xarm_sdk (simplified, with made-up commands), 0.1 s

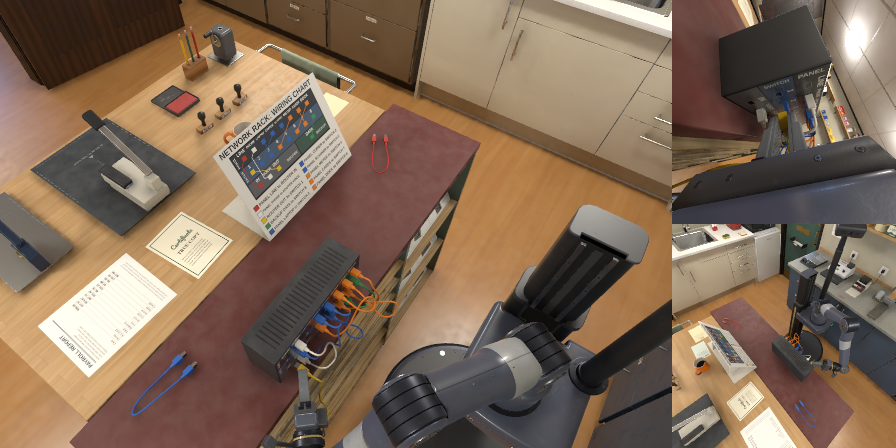R 343 -393 944, -75 -67 0, -1 0 100, 13. Base. Camera 567 -151 2005, -47 -33 -82, -57 82 0
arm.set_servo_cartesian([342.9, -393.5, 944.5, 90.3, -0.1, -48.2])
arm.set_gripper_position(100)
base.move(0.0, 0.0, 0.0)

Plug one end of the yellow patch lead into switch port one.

arm.set_servo_cartesian([343.0, -393.3, 944.6, 90.3, -0.2, -48.2])
arm.set_gripper_position(0)
base.move(0.3, 0.1, 0.0)
